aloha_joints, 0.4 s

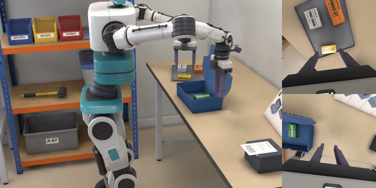R joints 109 35 -122 89 107 -70 37, 511 -214 152, 0 0 -100, 17 -99 0, 44. L joints 73 62 -86 96 81 -80 102, 463 355 75, 0 0 -100, 93 -38 0, 89. Torso joints 389. Base. Camera 26 -1814 857, 7 92 -40, 100 -9 -2
[1.281, 1.078, -1.503, 1.670, 1.413, -1.395, 1.785, 0.70, 1.897, 0.616, -2.131, 1.554, 1.861, -1.222, 0.642, 0.34, 0.389, 0.000, 0.000, 0.000]

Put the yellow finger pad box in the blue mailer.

[1.191, 1.040, -1.525, 1.597, 1.366, -1.295, 1.757, 0.70, 1.897, 0.616, -2.131, 1.554, 1.861, -1.222, 0.642, 0.34, 0.389, 0.000, 0.000, 0.000]
